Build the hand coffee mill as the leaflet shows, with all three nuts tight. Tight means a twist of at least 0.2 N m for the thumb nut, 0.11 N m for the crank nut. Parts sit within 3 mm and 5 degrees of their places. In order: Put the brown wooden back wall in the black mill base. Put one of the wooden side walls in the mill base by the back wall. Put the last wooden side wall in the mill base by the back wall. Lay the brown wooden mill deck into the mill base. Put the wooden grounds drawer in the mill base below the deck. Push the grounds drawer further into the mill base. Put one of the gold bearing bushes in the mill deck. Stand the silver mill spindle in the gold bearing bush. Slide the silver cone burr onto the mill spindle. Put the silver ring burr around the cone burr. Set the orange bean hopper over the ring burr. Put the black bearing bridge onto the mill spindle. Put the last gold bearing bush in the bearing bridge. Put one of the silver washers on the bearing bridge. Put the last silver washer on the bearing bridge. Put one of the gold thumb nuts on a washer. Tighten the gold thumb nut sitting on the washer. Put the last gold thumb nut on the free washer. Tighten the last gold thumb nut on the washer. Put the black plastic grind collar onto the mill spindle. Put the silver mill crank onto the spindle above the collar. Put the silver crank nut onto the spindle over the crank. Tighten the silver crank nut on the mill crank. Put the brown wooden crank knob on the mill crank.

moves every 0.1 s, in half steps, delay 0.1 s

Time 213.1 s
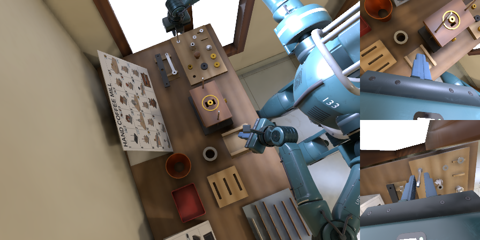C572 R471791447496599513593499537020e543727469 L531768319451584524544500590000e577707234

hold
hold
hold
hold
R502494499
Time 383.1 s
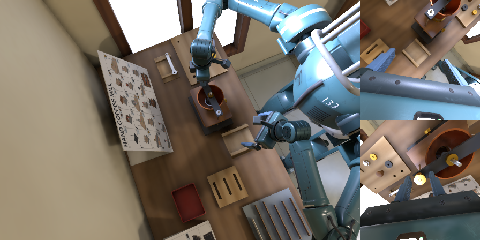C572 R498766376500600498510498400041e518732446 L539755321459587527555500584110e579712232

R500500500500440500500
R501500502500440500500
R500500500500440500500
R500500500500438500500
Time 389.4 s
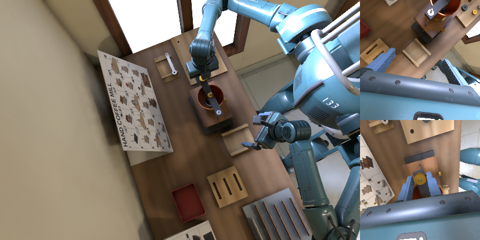C572 R499766376502600500594498534036e518733445 L539755321459587527555500584110e579712232

hold
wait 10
R500500500500500500497
hold
R500500500500500500497
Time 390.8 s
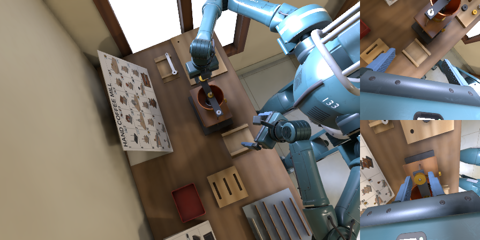C572 R499766376502600500594498533038e518733445 L539755321459587527555500584110e579712232

hold
R500500500500500500497
hold
R500500500500500500497
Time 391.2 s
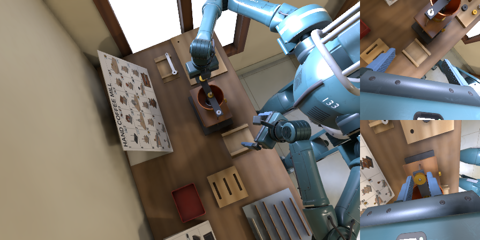C572 R499766376502600500594498533033e518733445 L539755321459587527555500584110e579712232

hold
R500500500500500500497
hold
R500500500500500500497
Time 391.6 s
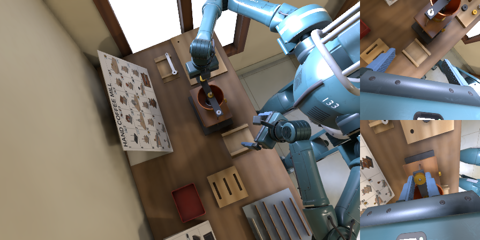C572 R499766376502600500594498533026e518733445 L539755321459587527555500584110e579712232

hold
R500500500500500500497
hold
R500500500500500500497
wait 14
R500500500500508500500
R500500500500520500500
R500500500500528500500
R500500500500530500500
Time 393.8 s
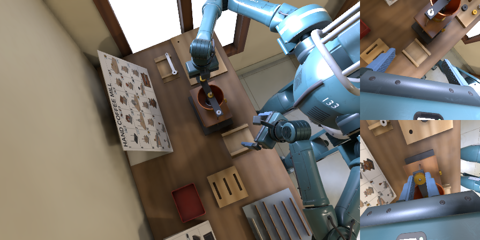C572 R499766376502600499596498527026e518733445 L539755321459587527555500584110e579712232

R500500500500530500500
R500500500500530500500
R500500500500532500500
R500500500500532500500
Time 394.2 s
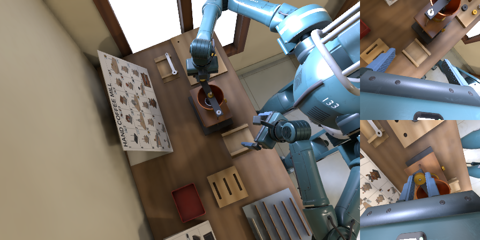C572 R499766376502600499600498504026e518733445 L539755321459587527555500584110e579712232

R500500500502530499500
R500500500502530499500
R500500500500530500500
R500500500500530500500
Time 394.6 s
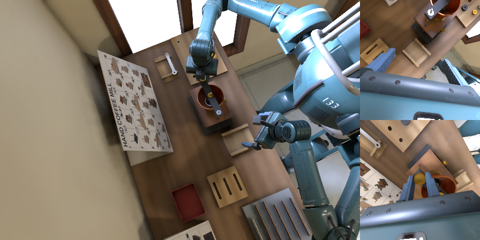C572 R498766376502600499598498481026e517734445 L539755321459587527555500584110e579712232

R500500500500530500500
R500500500500530500500
R500500500500530500500
R500500500500532500500
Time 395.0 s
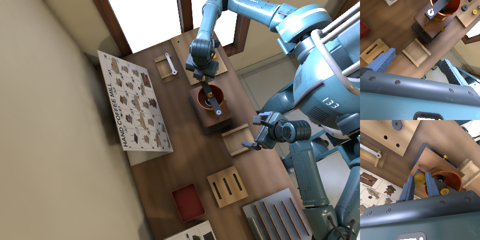C572 R498766376502600499591498459026e518734445 L539755321459587527555500584110e579712232

R500500500500530500500
R500500500500530500500
R500500500500524500500
hold
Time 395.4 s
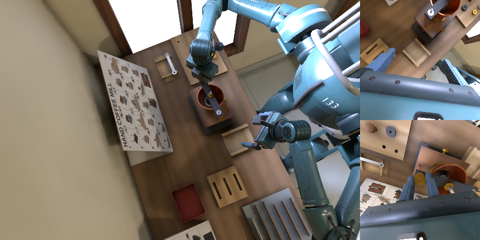C572 R498766376501600498579498439026e518734445 L539755321459587527555500584110e579712232

hold
R500500500500506500500
R500500500500532500500
R500500500502558499500
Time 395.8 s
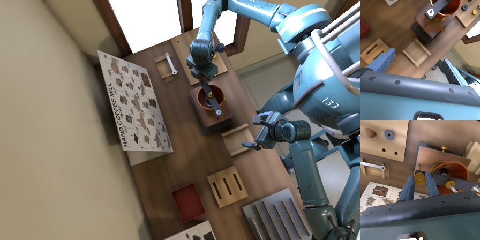C572 R498766376501600498575498434026e518734445 L539755321459587527555500584110e579712232

R500500500502570499500
R500500500500574500500
R500500500501574502500
R500500500500574500500
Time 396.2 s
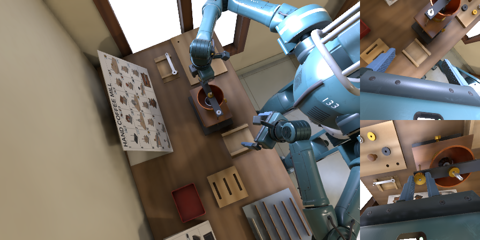C572 R498766376501600498535498406026e518734445 L539755321459587527555500584110e579712232

R500500500500574500500
R500500500502574499500
R500500500502574499500
R500500500500572500500
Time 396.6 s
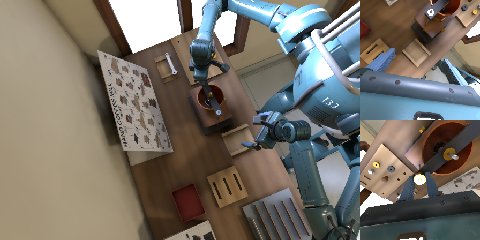C572 R498766376500600499479498402026e517734445 L539755321459587527555500584110e579712232

R500500500500572500500
R500500500500574500500
R500500500500574500500
R500500500502574499500
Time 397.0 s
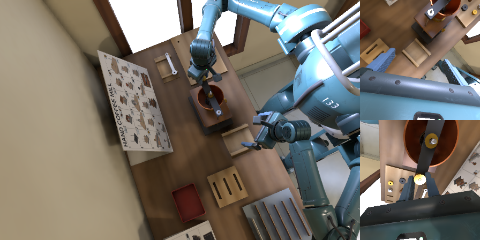C572 R498766376499600499431499427026e518735445 L539755321459587527555500584110e579712232

R500500500502568499500
R500500500500544500500
hold
hold
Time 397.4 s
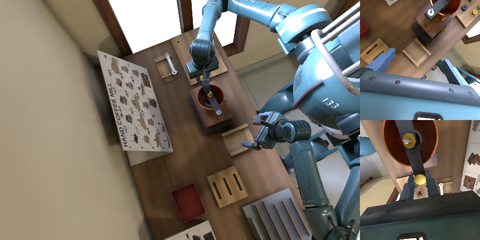C572 R498766376499600500406499466026e518735445 L539755321459587527555500584110e579712232

hold
R500500500500500500515
hold
hold
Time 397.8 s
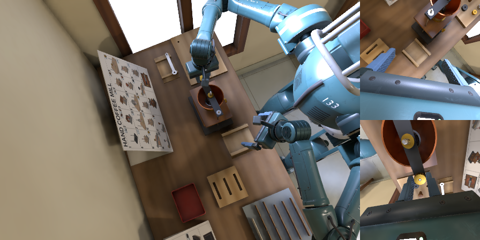C572 R498766376499600500406499467033e518735445 L539755321459587527555500584110e579712232

hold
hold
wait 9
R500500500500486500500
R500500500500462500500
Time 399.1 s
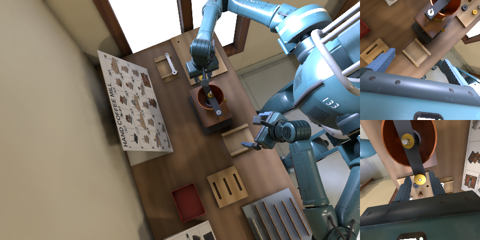C572 R498766376499600500406499466041e518735445 L539755321459587527555500584110e579712232

R500500500500444500500
R500500500500438500500
R500500500500440500500
R500500500500440500500
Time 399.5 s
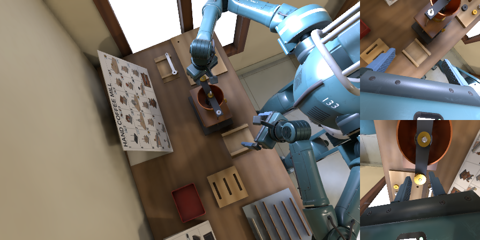C572 R498766376499600499428499431041e518735445 L539755321459587527555500584110e579712232

R500500500498438501500
R500500500498438501500
R500500500500440500500
R500500500500440500500
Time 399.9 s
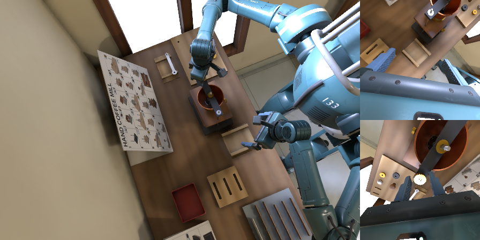C572 R498766376499600498466498406041e518735445 L539755321459587527555500584110e579712232

R500500500500438500500
R500500500500438500500
R500500500500440500500
R500500500500440500500
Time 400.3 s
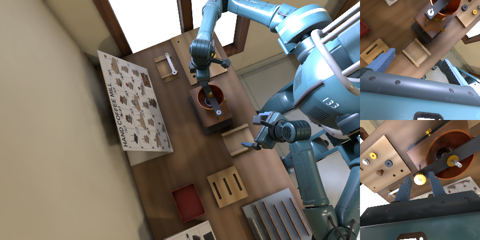C572 R498766376500600498512498401041e517735445 L539755321459587527555500584110e579712232

R500500500500438500500
R500500500500438500500
R500500500500440500500
R500500500498440501500
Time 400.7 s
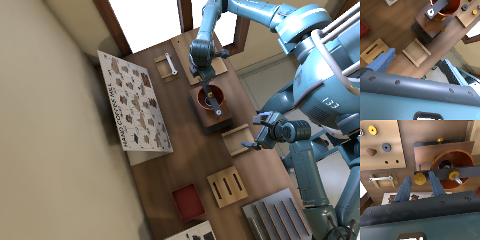C572 R498766376501600499555498417041e517735444 L539755321459587527555500584110e579712232

R500500500498438501500
R500500500500438500500
R500500500500438500500
R500500500500438500500
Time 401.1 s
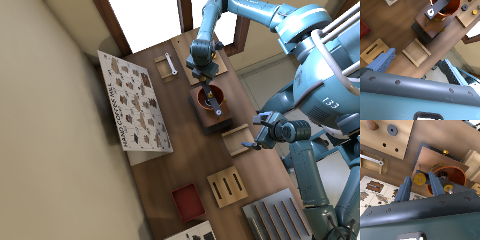C572 R498766376501600499587498450041e517735445 L539755321459587527555500584110e579712232

R500500500500440500500
R500500500500440500500
R500500500500438500500
R500500500500438500500
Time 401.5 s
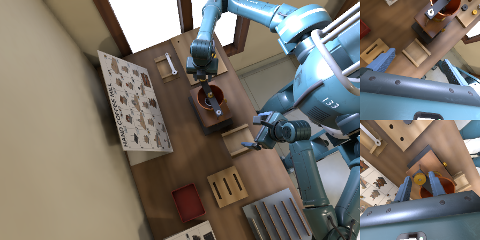C572 R499766376502600499600498495041e517735444 L539755321459587527555500584110e579712232

R500500500499440498500
R500500500499454498500
R500500500500478500500
hold
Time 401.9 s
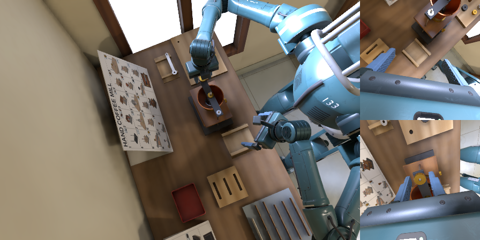C572 R499766376503600500595498532041e517736444 L539755321459587527555500584110e579712232

hold
R500500500500500500500
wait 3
R500500500500500500497
hold
R500500500500500500497
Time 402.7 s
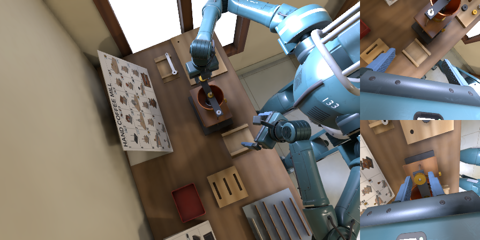C572 R499766376502600500594498533038e517735444 L539755321459587527555500584110e579712232

hold
R500500500500500500497
hold
R500500500500500500497
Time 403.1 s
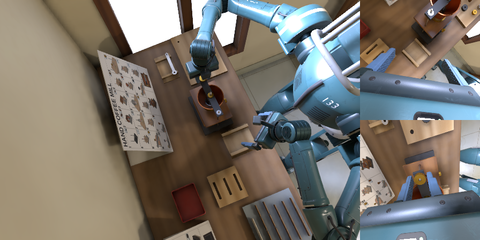C572 R499766376502600500594498533033e517735444 L539755321459587527555500584110e579712232

hold
R500500500500500500497
hold
R500500500500500500497
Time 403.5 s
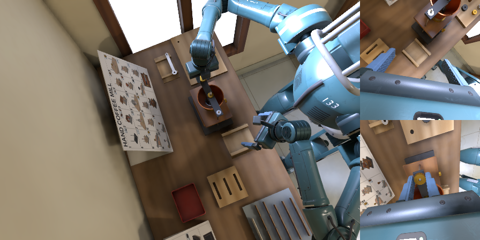C572 R499766376502600500594498533026e517735444 L539755321459587527555500584110e579712232

hold
R500500500500500500497
hold
R500500500500500500497
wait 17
R500500500500518500500
R500500500500550500500
R500500500500572500500
R500500500500578500500
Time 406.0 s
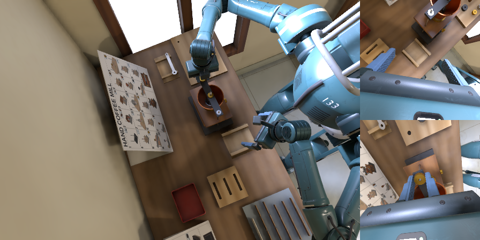C572 R499766376502600500599498516026e517736444 L539755321459587527555500584110e579712232

R500500500500578500500
R500500500502578499500
R500500500502580499500
R500500500500580500500
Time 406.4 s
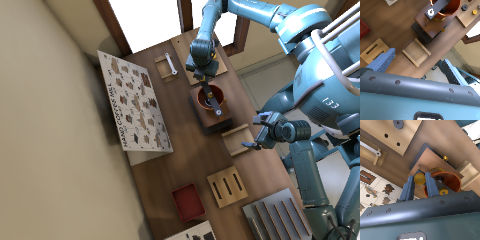C572 R498766376502600499591498459026e517736444 L539755321459587527555500584110e579712232

R500500500500580500500
R500500500500580500500
R500500500500578500500
R500500500500578500500
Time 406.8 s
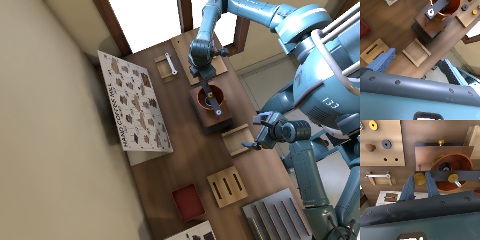C572 R498766376501600498551498414026e518736444 L539755321459587527555500584110e579712232

R500500500502578499500
R500500500502580499500
R500500500500580500500
R500500500500578500500
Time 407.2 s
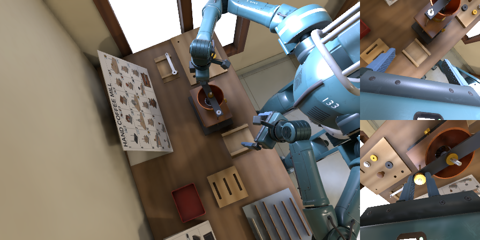C572 R498766376500600498494498400026e517737444 L539755321459587527555500584110e579712232

R500500500502578499500
R500500500502580499500
R500500500500580500500
R500500500500580500500
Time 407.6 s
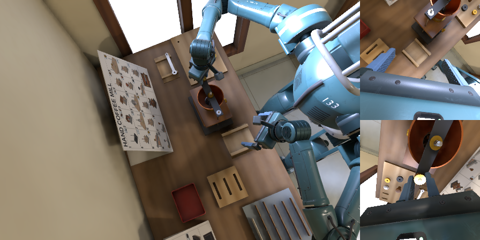C572 R498766376500600499439499421026e517737444 L539755321459587527555500584110e579712232

R500500500502578499500
R500500500502560499500
R500500500500530500500
hold
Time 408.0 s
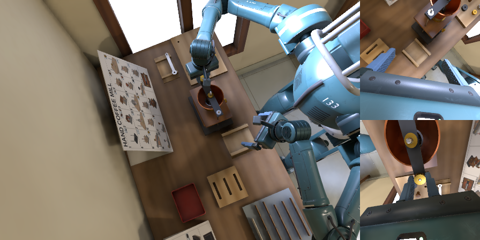C572 R498766376499600500407499464026e517737444 L539755321459587527555500584110e579712232

hold
R500500500500500500515
hold
hold
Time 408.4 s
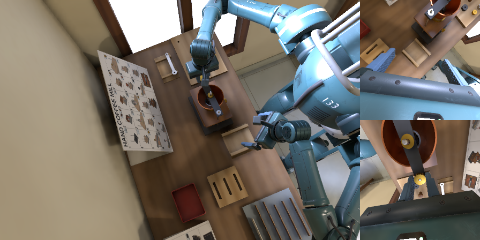C572 R498766376499600499406499467029e518737444 L539755321459587527555500584110e579712232

hold
hold
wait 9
R500500500500486500500
R500500500500462500500
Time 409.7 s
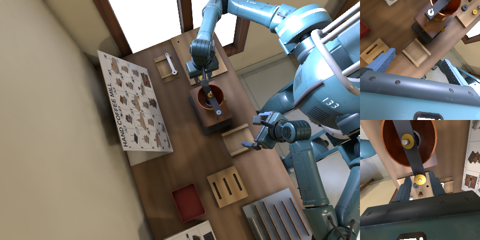C572 R498766376499600499406499467041e518737444 L539755321459587527555500584110e579712232

R500500500500444500500
R500500500500438500500
R500500500500438500500
R500500500500440500500
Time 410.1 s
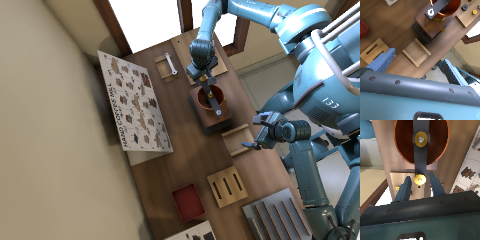C572 R498766376499600499424499435041e517737444 L539755321459587527555500584110e579712232

R500500500500440500500
R500500500498438501500
R500500500498438501500
R500500500500440500500
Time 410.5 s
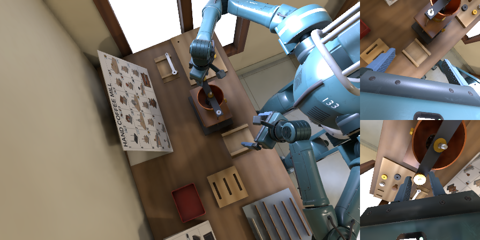C572 R498766376500600498461498408041e517737444 L539755321459587527555500584110e579712232

R500500500500440500500
R500500500500438500500
R501500502500438500500
R500500500500440500500
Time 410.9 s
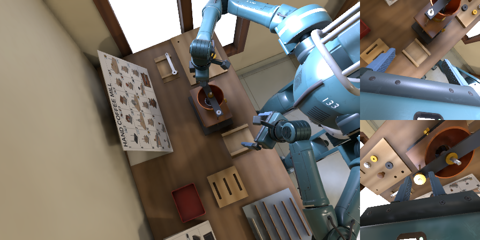C572 R498766376500600498506498400041e517737444 L539755321459587527555500584110e579712232

R500500500500440500500
R500500500500438500500
R500500500500438500500
R500500500500440500500
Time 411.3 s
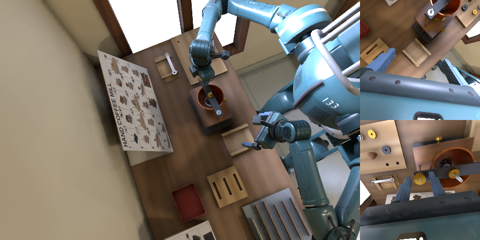C572 R498766376501600499550498414041e517737444 L539755321459587527555500584110e579712232

R500500500500440500500
R500500500498438501500
R500500500497438499500
R500500500500438500500
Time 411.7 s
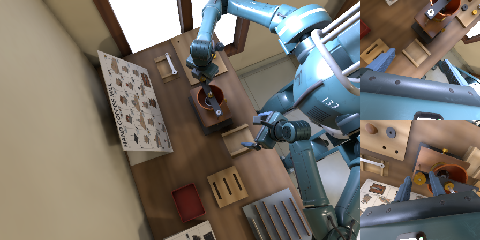C572 R498766376501600499584498445041e517737444 L539755321459587527555500584110e579712232

R500500500500440500500
R500500500500440500500
R500500500500440500500
R500500500500438500500
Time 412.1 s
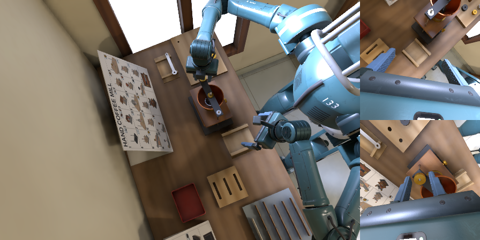C572 R499766376502600499599498488041e517737444 L539755321459587527555500584110e579712232

R500500500500438500500
R500500500500452500500
R500500500500478500500
hold
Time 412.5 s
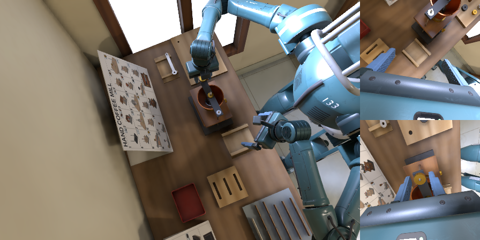C572 R499766376502600500595498531041e517737444 L539755321459587527555500584110e579712232

hold
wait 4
R500500500500500500497
hold
R500500500500500500497
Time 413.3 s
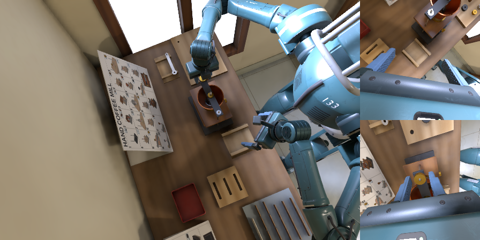C572 R499766376502600500594498533038e517737444 L539755321459587527555500584110e579712232

hold
R500500500500500500497
hold
R500500500500500500497
